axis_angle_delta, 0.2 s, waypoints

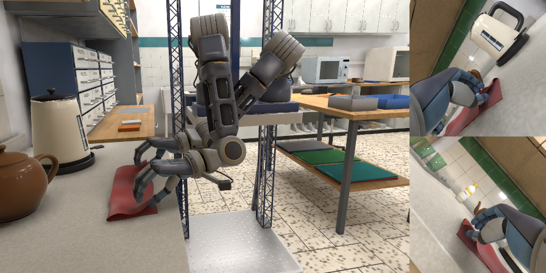R 764 -407 27, 17 -65 -74, 18 -72 67, 14, tips 13 26 105, 18 53 105, 3 53 106, -10 52 102. L 539 -423 27, 11 -67 -74, -13 73 -67, 13, tips 13 -27 104, 17 -53 106, 3 -52 105, -10 -51 102. Camera 1283 -373 293, -95 18 -25, 19 98 -2

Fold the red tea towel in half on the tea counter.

right position: 0.0 1.9 0.6; gripper: 2.4; thumb: 0.0 -0.6 0.0; index: 0.0 0.5 0.1; middle: 0.0 0.5 0.0; ring: 0.0 0.6 0.0
left position: 0.1 2.3 0.4; gripper: 2.4; thumb: -0.1 0.7 0.1; index: 0.0 -0.5 -0.1; middle: 0.0 -0.6 0.0; ring: 0.0 -0.7 0.0
